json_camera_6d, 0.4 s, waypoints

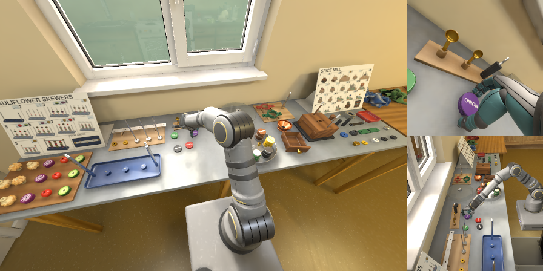R -58 -20 841, 0 66 76, 31 -72 62, 56, tips 13 5 104, 18 73 105, 3 73 106. Base. Camera 636, 0 -66 -75
{"arm": {"position": [-0.058, -0.020, 0.841], "rotation": [-0.950, -0.235, 0.204, 0.311, -0.718, 0.623], "gripper": 0.056, "thumb": [0.013, 0.005, 0.104], "index": [0.018, 0.073, 0.105], "middle": [0.003, 0.073, 0.106]}, "base": [0.000, 0.000, 0.000]}

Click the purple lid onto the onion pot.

{"arm": {"position": [-0.058, -0.019, 0.841], "rotation": [-0.950, -0.235, 0.204, 0.311, -0.717, 0.623], "gripper": 0.045, "thumb": [0.013, 0.011, 0.104], "index": [0.018, 0.068, 0.105], "middle": [0.004, 0.068, 0.105]}, "base": [0.000, 0.000, 0.000]}
